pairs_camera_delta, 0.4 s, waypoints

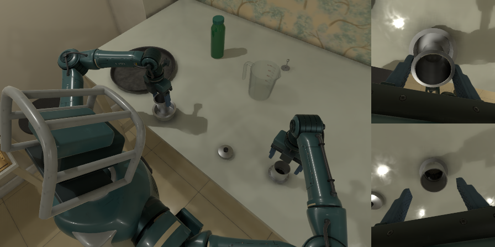R 326 129 755, 8 58 81, 74 51 -44, 80. L -101 -102 964, 8 58 81, 74 51 -44, 67. Base. Camera 812, -8 -58 -81

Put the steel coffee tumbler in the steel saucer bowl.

L: position x=+1 y=+14 z=+19 grip=-10
